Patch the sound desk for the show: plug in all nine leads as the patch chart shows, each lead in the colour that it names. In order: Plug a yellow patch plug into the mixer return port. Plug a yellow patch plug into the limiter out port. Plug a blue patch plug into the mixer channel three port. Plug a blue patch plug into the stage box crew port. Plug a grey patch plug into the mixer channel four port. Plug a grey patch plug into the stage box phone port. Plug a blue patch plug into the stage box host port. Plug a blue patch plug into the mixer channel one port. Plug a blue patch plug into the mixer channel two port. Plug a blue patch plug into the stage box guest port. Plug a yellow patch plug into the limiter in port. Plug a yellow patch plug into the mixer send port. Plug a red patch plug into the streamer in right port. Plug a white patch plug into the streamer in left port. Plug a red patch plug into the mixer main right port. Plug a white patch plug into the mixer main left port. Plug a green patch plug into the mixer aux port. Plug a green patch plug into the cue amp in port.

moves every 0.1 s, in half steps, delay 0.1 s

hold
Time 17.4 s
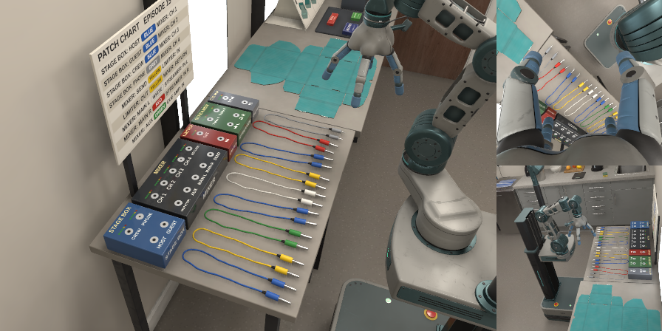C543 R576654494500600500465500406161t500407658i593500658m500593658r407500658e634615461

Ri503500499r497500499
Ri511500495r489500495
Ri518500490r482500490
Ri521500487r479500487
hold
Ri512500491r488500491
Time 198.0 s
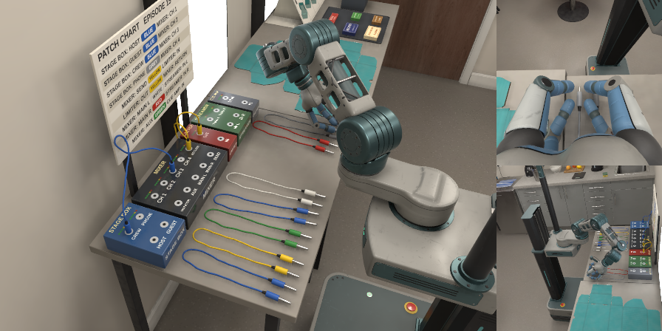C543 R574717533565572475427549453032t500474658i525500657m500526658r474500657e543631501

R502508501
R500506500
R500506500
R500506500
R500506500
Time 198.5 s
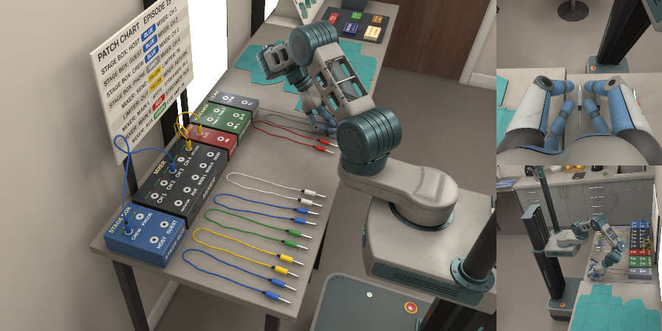C543 R575719533565572475427549453032t500474658i525500657m500525658r474500657e542632502

R500506500
R500500500r500500501
hold
Rm500502501r499500501
hold
Rr498500501
hold
Rm500502501
R500502500
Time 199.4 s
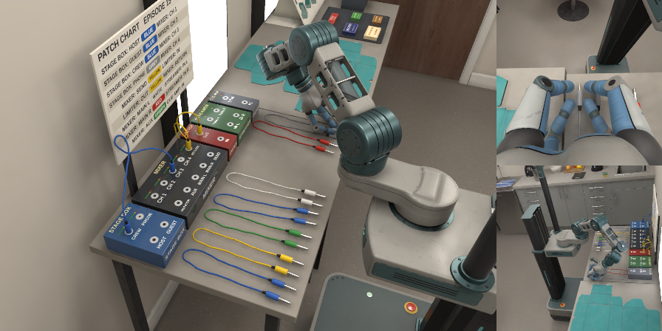C543 R574720533565572475427549453031t500474658i525500657m500525657r475500657e543632502

R500504500500502500500t500505500i495500500m500496500r504500500
R500506500r505500500
R502508501t500506500i495500500m500496500r505500500
Rt500506500i495500500m500496501r504500501
R500502500t500506500i495500500m500502501r504500501
Rt500506500i495500500r504500501
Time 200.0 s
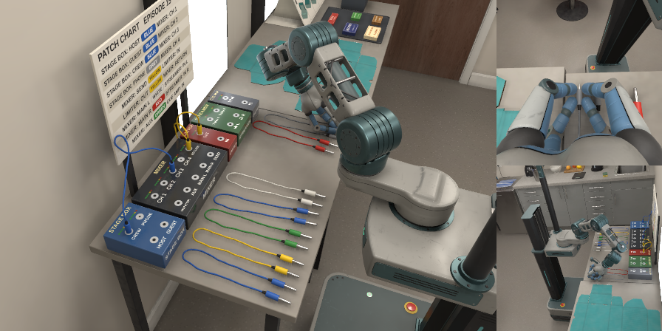C543 R574720533564572474426549454017t500482658i519500658m500518657r482500657e542633502

Rt500506500i495500500r506500500
Rt500506500i495500500r507500500
Rt500506500i495500500r507500499
Rt500506500i494500500r509500499
Ri494500500r509500498
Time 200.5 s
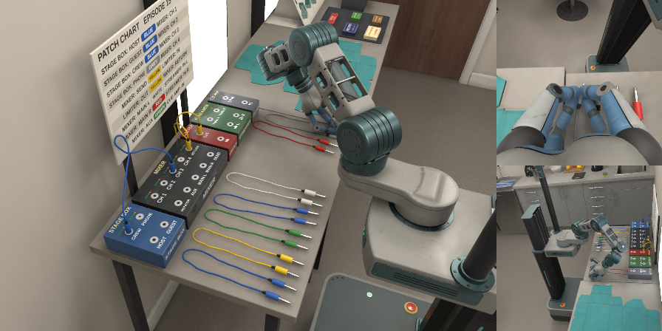C543 R574720533564572474426549454011t500490659i513500658m500520657r485500660e542633502

Rt500503498i495500498m500501500r507500497
Rt500506496i493500495m500496498r510500494
Rt500508495i490500493m500493497r513500492
Ri490500494r513500493
Rr512500494
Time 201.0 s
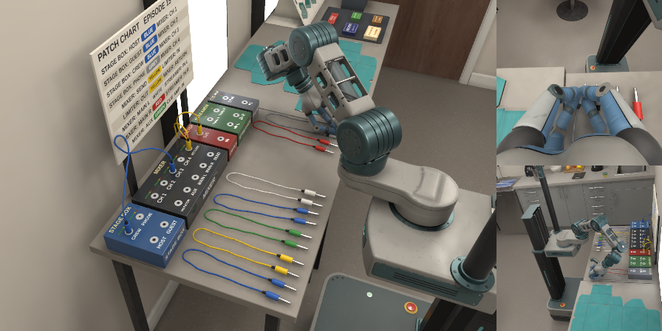C543 R574720533564572474426549453009t500492658i511500658m500520656r487500659e542633502

hold
hold
hold
hold
hold
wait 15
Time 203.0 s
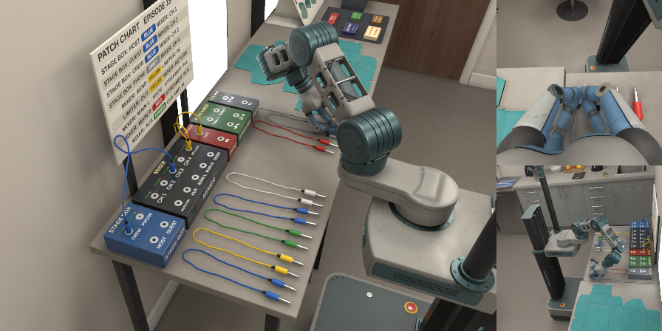C543 R574720533564572474426549453009t500492658i511500658m500519656r487500659e542633502

hold
hold
hold
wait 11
R500498500
R500496500
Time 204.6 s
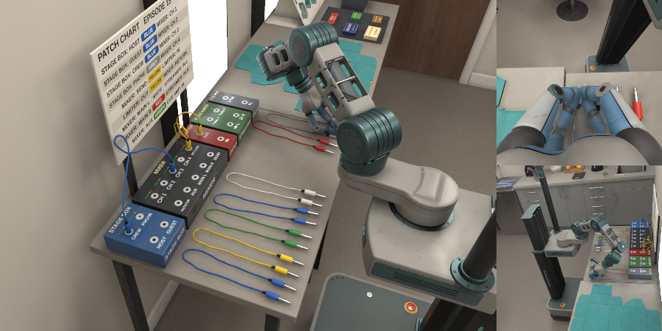C543 R574720533564572474426549453009t500492658i511500658m500520656r487500659e542633502

hold
hold
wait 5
R500498500t500505497i493500496m500494498r510500495
R500496500t500497499i500500498m500498499r502500497
Rt500489499i508500499m500502500r493500498
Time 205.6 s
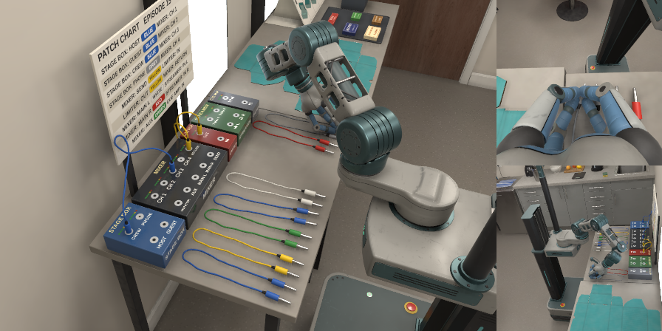C543 R574720533564572474426549454009t500492658i511500658m500520657r487500659e543632502

Rt500486500i511500500m500503501r490500499
Rr490500499
Rt500495500r494500500
Rm500501500r498500500
hold
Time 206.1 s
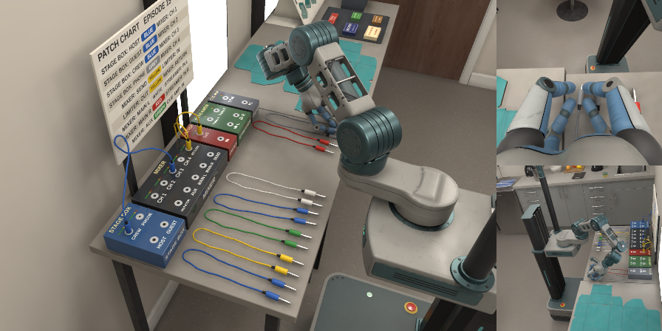C543 R574719533564572474426549454027t500477658i522500658m500523658r477500657e543632502

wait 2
R503500499500504500500
R503500499500508500500
R503500499500510500500
R501500498500512500500
R501500498500512500500
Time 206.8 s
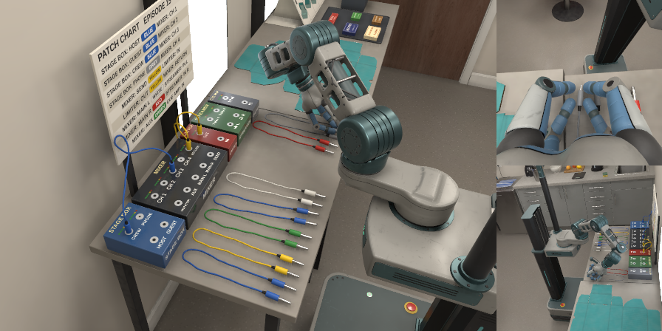C543 R575719533562572470423549459027t500477657i523500658m500523657r477500657e544633504

R500502500499510502500
R502502501
R502502501500502500500
R501504498
hold
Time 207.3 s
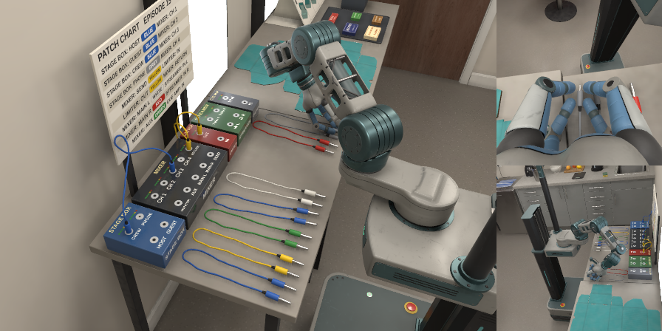C543 R575720533561572467421549463026t500477657i523500658m500522657r478500657e544634506

R500500500
hold
hold
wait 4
Rt500505500i495500500m500496501r504500501
Rr504500500
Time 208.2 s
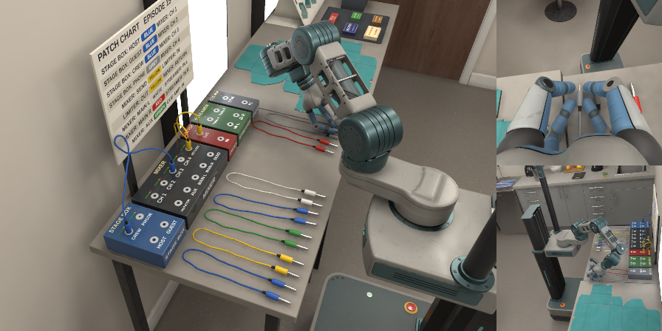C543 R575720533561572467421549463026t500477657i523500658m500522657r478500657e544634506

R501502498t500505500i495500500m500495500r505500500
Rt500505500i495500500m500494500r506500500
Rt500505500i495500500m500499499
Rt500505500i495500500r500500499
Rt500505500i494500500m500500499r499500499
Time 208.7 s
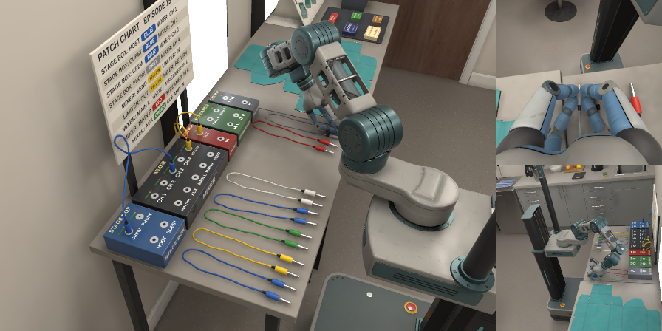C543 R575720532561572467421549463013t500487657i514500658m500519658r483500658e544634505

Rt500505500i494500500
Rt500505500i494500500
Rt500502499i497500498m500498499r502500499
Rt500504497i493500495m500494497r507500497
Rt500507495i489500493m500489495r511500495
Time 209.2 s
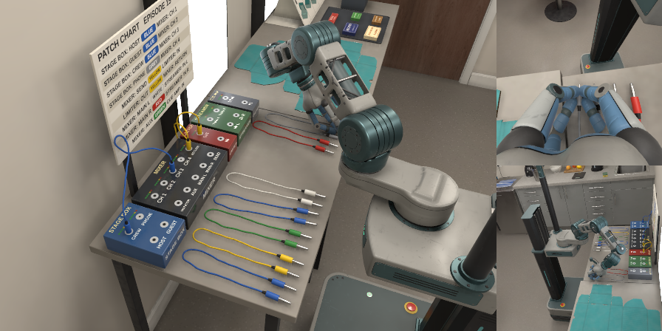C543 R575720532561572467421549463010t500490658i511500659m500519658r482500658e544634505

Rt500508496i487500493m500488495r512500495
hold
hold
hold
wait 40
R500496500
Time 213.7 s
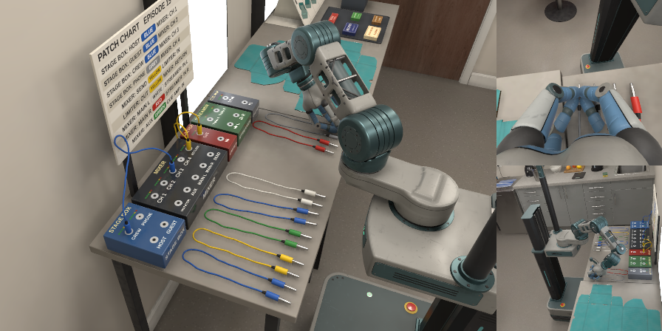C543 R575720532561572467421549463004t500491657i510500657m500514656r486500656e544634505

R500494500
R500490500
R500488500
R500486500
R500488500
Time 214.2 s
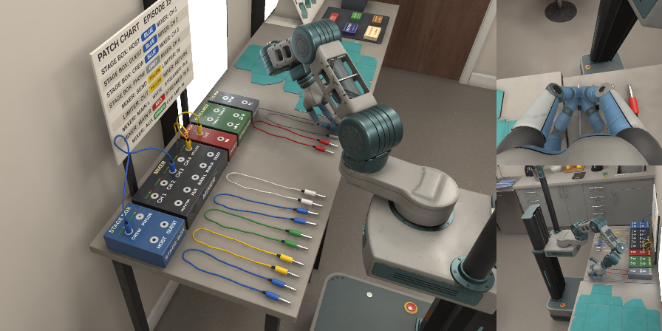C543 R575718533561572467421549463004t500491657i510500658m500514656r486500656e545633505

R500492500
hold
hold
hold
hold
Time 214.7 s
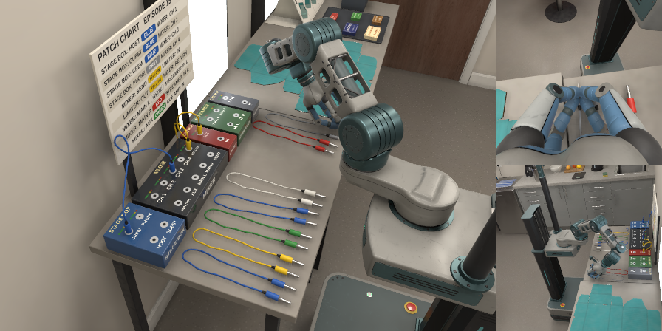C543 R575716533561572467421549463004t500491657i510500658m500513656r486500656e545632505

hold
hold
hold
hold
hold
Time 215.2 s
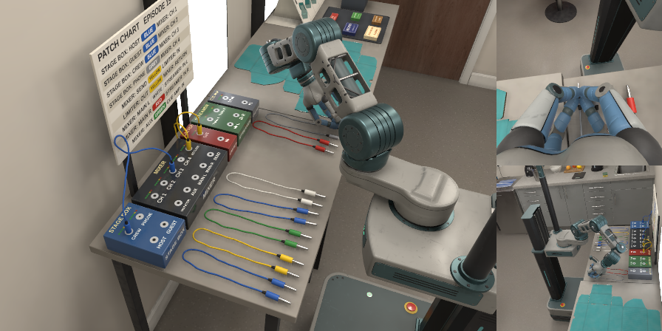C543 R575716533561572467421549463003t500491657i510500658m500513656r487500656e545632505

hold
hold
R500504500
R500510500
R500512500
R500510500
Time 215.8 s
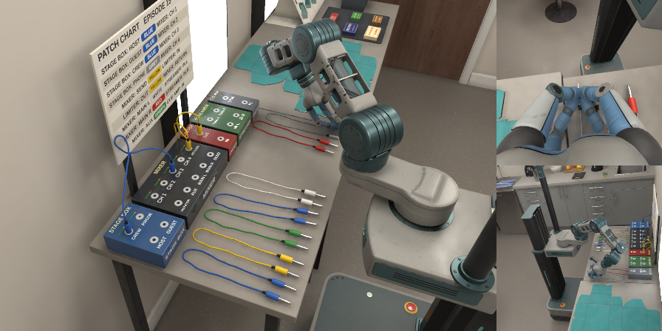C543 R575718532561572467421549463003t500491657i510500658m500513656r487500656e545632505

R500510500
R500508500i488500494
R500504500t500502498i493500496m500497498r504500498
Rt500494500i503500499m500503501r497500500
Rt500489500i510500500m500508502r493500501
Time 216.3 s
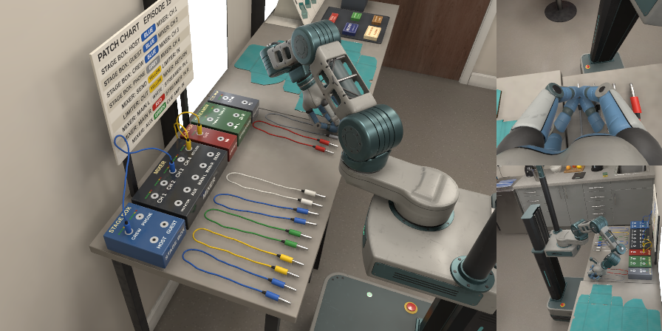C543 R575720533561572467421549463004t500490657i511500658m500513656r487500656e545634506

Rt500490501i510500500m500508502r492500502
Rm500507501
Rt500497500m500505501
Rm500501500r499500500
hold
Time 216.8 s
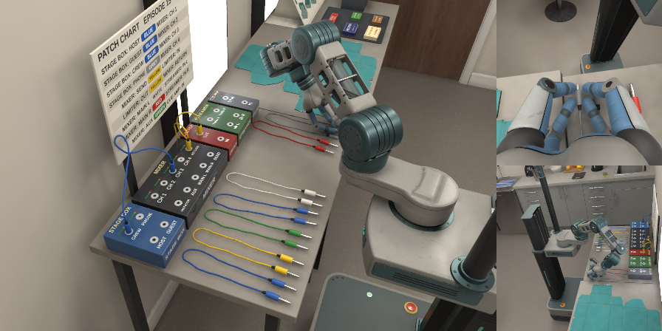C543 R575720533561572467421549463024t500479658i521500657m500522658r479500658e545634505

hold
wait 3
R503500499500496500500
R503500499500494500500
R503498499500490500500
R503500499500490500500
